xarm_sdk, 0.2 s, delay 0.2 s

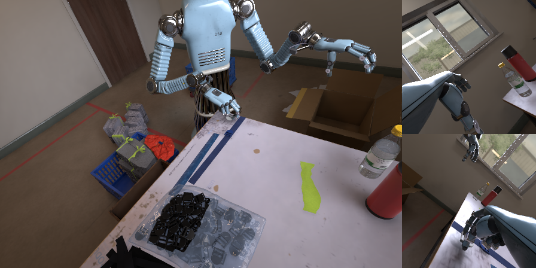R 430 -1 755, 7 5 -100, 75 66 9, 25, tips 16 68 126, 26 108 127, 7 110 128, -9 64 59, -22 62 52. L 574 430 954, 36 21 -91, -79 -45 -42, 108, tips 16 -23 126, 25 -155 127, 6 -155 127, -11 -156 122, -28 -156 103. Camera 1179 -195 1404, -72 3 -70, 19 97 -15
right.set_servo_cartesian([429.6, -0.7, 755.1, 175.0, 0.4, 131.6])
right.set_gripper_position(193)
right.move_thumb(15.8, 67.9, 126.3)
right.move_index(25.7, 108.0, 127.5)
right.move_middle(7.0, 109.9, 127.8)
right.move_ring(-9.4, 63.5, 59.3)
right.move_little(-21.7, 62.2, 51.7)
left.set_servo_cartesian([574.4, 430.1, 953.8, -155.2, 0.1, -59.9])
left.set_gripper_position(850)
left.move_thumb(16.1, -22.9, 126.4)
left.move_index(24.9, -155.2, 127.3)
left.move_middle(6.5, -155.1, 127.3)
left.move_ring(-11.4, -155.8, 122.4)
left.move_little(-28.0, -155.7, 103.1)

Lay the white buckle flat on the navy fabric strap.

right.set_servo_cartesian([456.2, 20.7, 774.6, 175.2, -0.1, 133.0])
right.set_gripper_position(78)
right.move_thumb(16.8, 76.5, 125.7)
right.move_index(24.6, 103.3, 127.0)
right.move_middle(6.6, 101.9, 124.8)
right.move_ring(-9.7, 64.0, 58.2)
right.move_little(-20.7, 62.2, 50.5)
left.set_servo_cartesian([574.5, 430.4, 953.6, -155.2, 0.1, -59.9])
